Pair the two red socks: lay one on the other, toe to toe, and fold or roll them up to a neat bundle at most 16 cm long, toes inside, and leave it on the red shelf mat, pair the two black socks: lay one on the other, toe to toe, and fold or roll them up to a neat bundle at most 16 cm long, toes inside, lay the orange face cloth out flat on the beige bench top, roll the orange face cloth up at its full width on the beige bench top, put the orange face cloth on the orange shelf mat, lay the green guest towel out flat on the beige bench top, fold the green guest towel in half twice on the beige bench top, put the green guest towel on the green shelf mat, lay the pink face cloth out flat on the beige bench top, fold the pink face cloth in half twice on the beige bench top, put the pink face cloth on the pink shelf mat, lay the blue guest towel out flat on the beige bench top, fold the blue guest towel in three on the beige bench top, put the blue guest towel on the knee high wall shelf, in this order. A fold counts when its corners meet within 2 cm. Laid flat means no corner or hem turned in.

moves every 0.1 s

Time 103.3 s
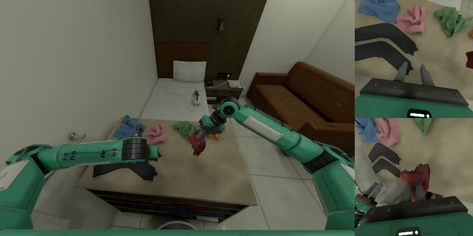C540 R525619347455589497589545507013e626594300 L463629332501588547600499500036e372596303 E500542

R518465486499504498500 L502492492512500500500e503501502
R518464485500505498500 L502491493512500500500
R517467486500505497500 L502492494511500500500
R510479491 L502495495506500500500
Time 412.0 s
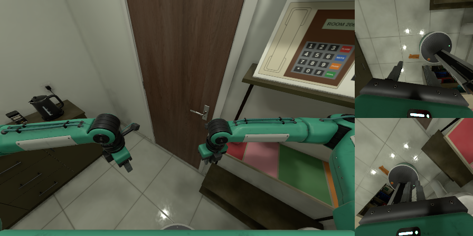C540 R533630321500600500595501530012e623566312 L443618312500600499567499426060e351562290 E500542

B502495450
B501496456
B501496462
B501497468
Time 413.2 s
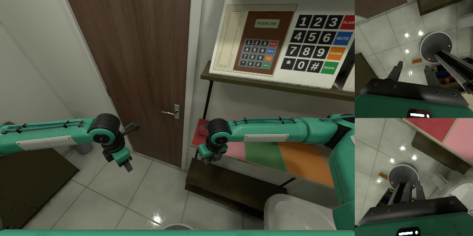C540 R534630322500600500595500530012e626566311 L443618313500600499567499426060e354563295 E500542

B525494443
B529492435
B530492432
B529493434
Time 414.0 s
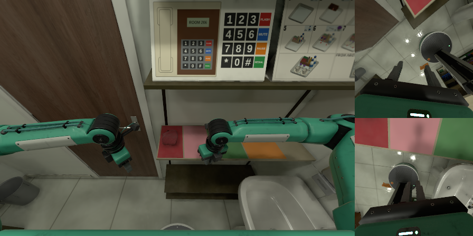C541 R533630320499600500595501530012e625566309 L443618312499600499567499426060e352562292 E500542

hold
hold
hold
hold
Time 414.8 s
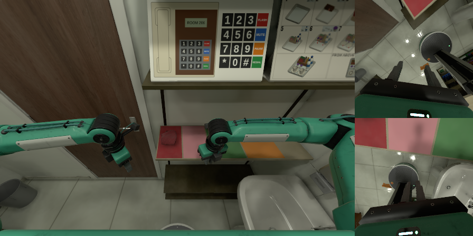C540 R533630321500600500595500530012e625566310 L443618312500600499567499426060e353563293 E500542

hold
hold
E506501
E524505
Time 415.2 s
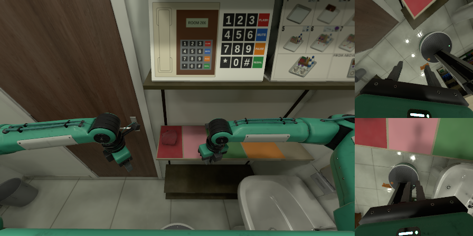C541 R534630321500600500596500529012e626566308 L444618313500600499566499425060e354562295 E501542

E552512
E584520
E614527
E637532
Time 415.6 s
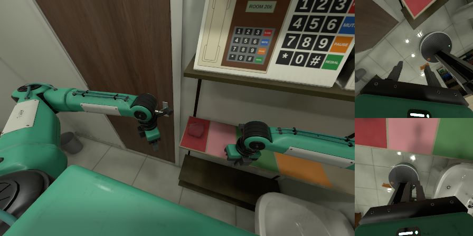C545 R564629302500600500600500492012e645565258 L477616328499600499535499406060e386561344 E522547

E653535
E659537
E657536
E645534
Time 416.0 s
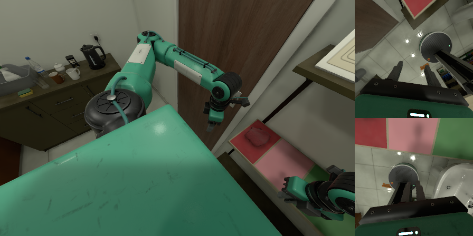C553 R591627255500600500578500438012e634562173 L534614325499600500476499403060e467559389 E556555

E625529
E598523
E565515
hold
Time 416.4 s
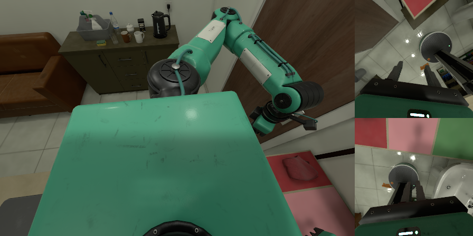C560 R589625210500600500539500408012e588561117 L572612299499600500433499426060e544557387 E584562

hold
hold
hold
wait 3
E494499
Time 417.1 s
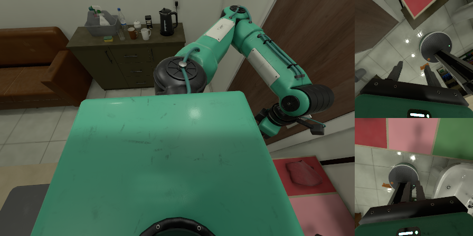C560 R589625207500600500537500407012e584561115 L574612297499600500431499428060e548557385 E586562

E475497
E447493
E415488
E386484
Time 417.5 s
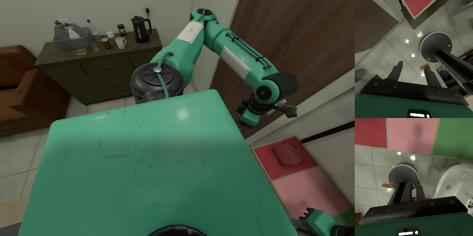C558 R593625230500600500558500419012e611561139 L557613313499600500450499413060e511558393 E572560

E363481
E348479
E341478
E343478
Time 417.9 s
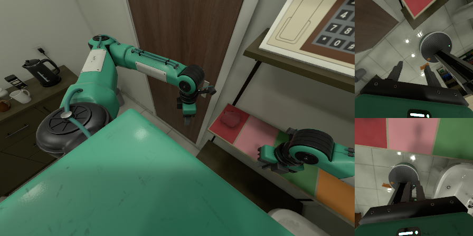C554 R582626281500600500593500462012e646562213 L507614332499600499504499400060e425559375 E540556

E355480
E375482
E402486
E435491
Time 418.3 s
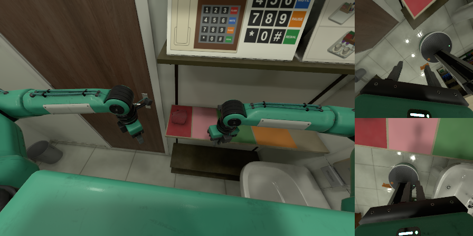C549 R540628320500600500597500522012e631564302 L450615319500600499561499421060e358560306 E505551

hold
hold
hold
hold
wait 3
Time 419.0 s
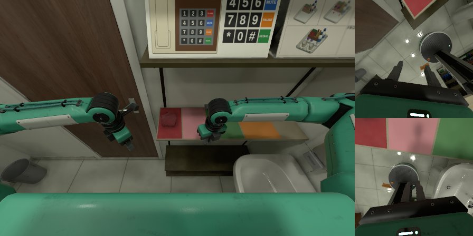C548 R533628323500600500595500530012e625564312 L443615314500600499567499426060e353560295 E500550

B498500504
B492501515
B485502531
B477503547
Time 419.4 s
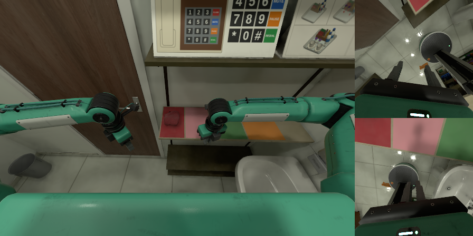C549 R533628322499600499595501530012e624564311 L443615314499600498567499426060e352560293 E500550

B471504558
B468505565
B467504568
B468504566
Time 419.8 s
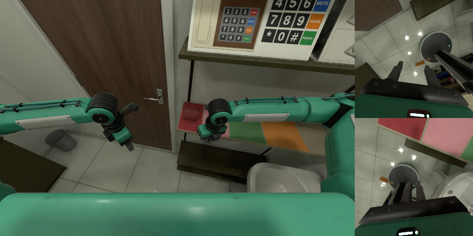C548 R533628323500600500595500530012e626564312 L443615314500600499567499426060e353560295 E500550

B471504558
B477503547
B484502533
B493501516
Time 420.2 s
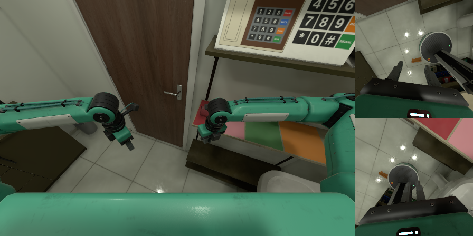C548 R533628324500600500595500530012e625564314 L443615315500600499567499426060e353560294 E500550

B498500507
B500500509
B500501517
B499502526
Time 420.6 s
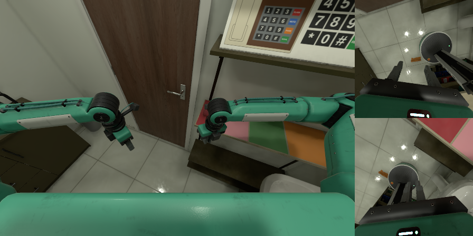C548 R533628323499600499595501530012e624564311 L443615314499600499567499426060e352560294 E500550

B498503534
B498503542
B498503549
B497503556
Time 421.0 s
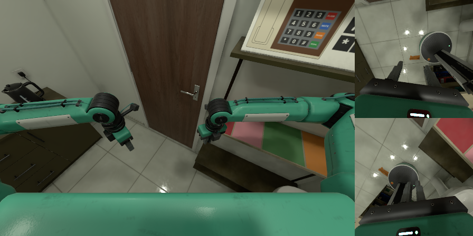C548 R533628323500600500595500530012e623564315 L443615314500600499567499426060e351560292 E500550

B497503562
B497504567
B497504571
B496504576
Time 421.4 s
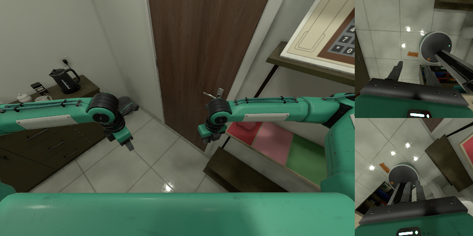C548 R533628323500600500595501530012e625564312 L443615314500600499567499426060e352560295 E500550

B496505579
B496505581
B496505582
B496505583
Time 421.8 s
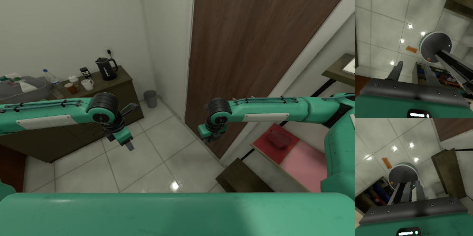C548 R533628323500600500595500530012e625564312 L443615314500600499567499426060e353560295 E500550

B496505583
B496504582
B496504580
B497505577
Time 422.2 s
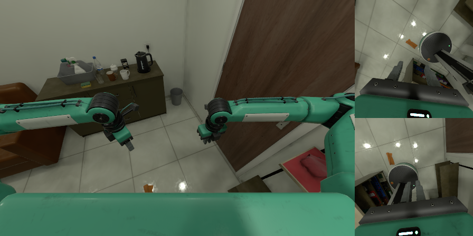C548 R533628323500600500595500530012e625564312 L443615314500600499567499426060e353560295 E500550

B497505573
B497504568
B497503563
B497503557
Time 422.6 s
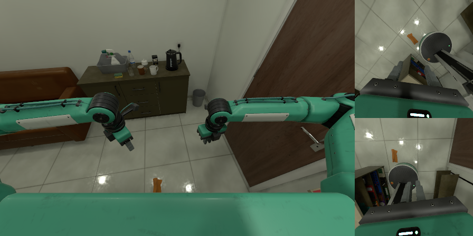C548 R533628323500600500595500530012e625564312 L443615314500600499567499426060e353560295 E500550

B497503551
B498503544
B499502536
B499502528
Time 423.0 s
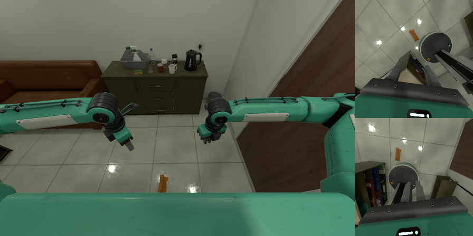C548 R533628323500600500595500530012e624564314 L443615314500600499567499426060e352560293 E500550

B499502521
B499501513
hold
hold
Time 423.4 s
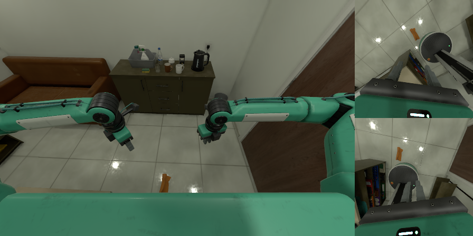C548 R533628323500600500595500530012e625564312 L443615314500600499567499426060e353560295 E500550

hold
hold
hold
hold
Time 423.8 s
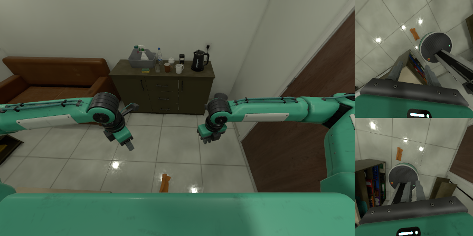C548 R533628323500600500595500530012e625564312 L443615314500600499567499426060e353560295 E500550

hold
hold
B500499502
B501493510
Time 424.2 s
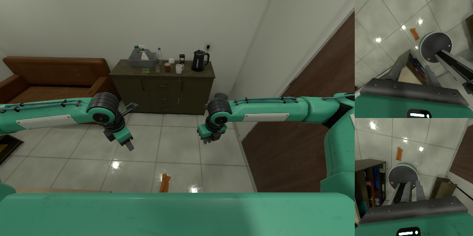C548 R533628323500600500595500530012e625564312 L443615314500600499567499426060e353560295 E500550

B502483523
B502472538
B503463550
B505456560
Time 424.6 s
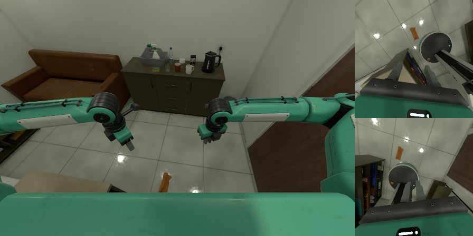C548 R534628323500600500595500530012e626564309 L444615314500600499567499426060e353560299 E500550

B507451567
B507448572
B507448573
B507450571
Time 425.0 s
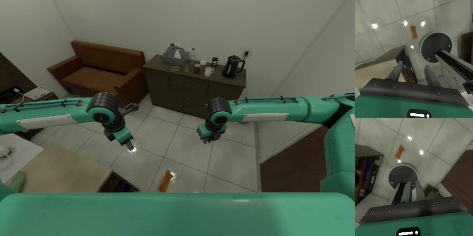C548 R533628323500600500595501530012e624564309 L443615315500600499567499426060e352560299 E500550

B506453565
B505459557
B504467546
B502477532
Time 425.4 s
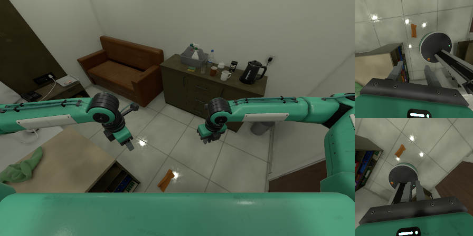C548 R533628323499600500595501530012e624564311 L443615314499600499567500426060e351560297 E500550

B501488517
B501495508
B502494510
B504489519
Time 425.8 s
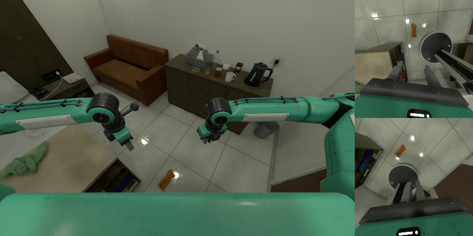C548 R533628323500600500595500530012e626564311 L443615314500600499567499426060e354560296 E500550

B506483530
B508477540
B510471549
B512466558
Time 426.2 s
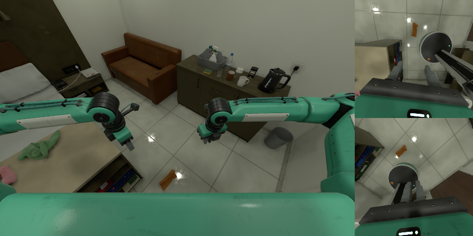C548 R533628323500600500595500530012e625564309 L443615315500600499567499426060e353560298 E500550

B514463565
B516460571
B517458575
B517456578
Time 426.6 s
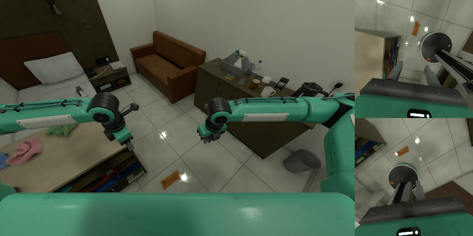C548 R533628323500600500595500530012e625564313 L443615315500600499567499426060e353560295 E500550

B518455579
B518454580
B518455578
B517457575
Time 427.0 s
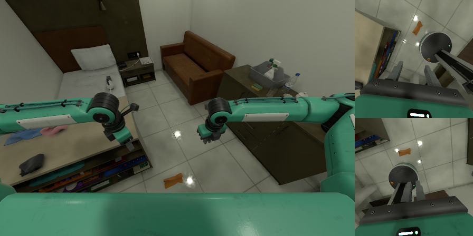C548 R533628323500600500595500530012e625564308 L443615315500600499567499426060e352560298 E500550

B515460571
B514464565
B512468557
B510472549
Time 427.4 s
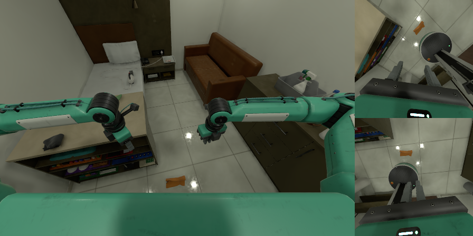C548 R533628323500600500595501530012e625564312 L443615314500600499567499426060e352560295 E500550

B508476541
B507482531
B504489520
B502495509
